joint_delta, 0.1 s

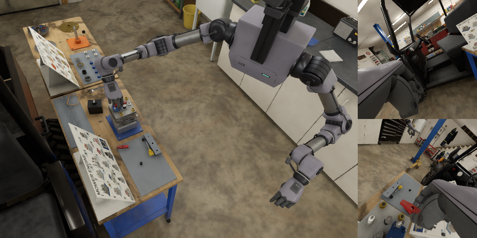R joints 16 55 78 89 -87 -74, 452 -529 244, 1 1 -100, 42 91 1, 13, tips 15 32 124, 22 60 126, 5 60 125, -12 42 56, -28 39 51. L joints -25 41 123 23 -36 23, 436 359 236, 32 -14 -94, -94 9 -34, 0, tips 21 -44 80, 20 -47 125, 5 -44 74, -11 -40 66, -27 -37 60. Torso joints 636. Base. Camera 1035 166 1256, -55 -30 -78, -57 81 9

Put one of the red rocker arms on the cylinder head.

R503511462509494465487t501508498i500495498m500497499r500500500l500500501 L500500500500500500500t500499500i500500500m500500500r500500500l500500500 B500500500
